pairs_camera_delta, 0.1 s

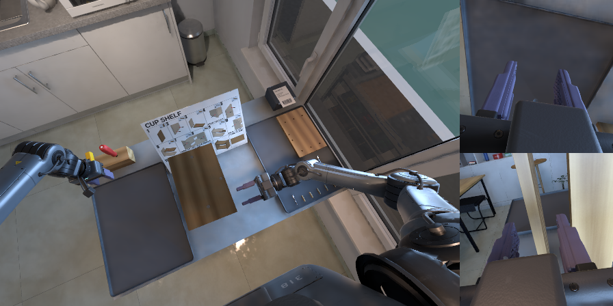R 48 164 758, -93 34 -12, -36 -88 31, 47. L -499 101 780, 0 33 94, 92 -38 13, 47. Base. Camera 960, 0 -33 -94

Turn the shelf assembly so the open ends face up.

R: position x=-10 y=-8 z=+3 | L: position x=-1 y=+0 z=+0 rotation rx=-0.1 ry=-0.1 rz=+0.0 | base forward=-11 left=-5 turn_left=+0.0
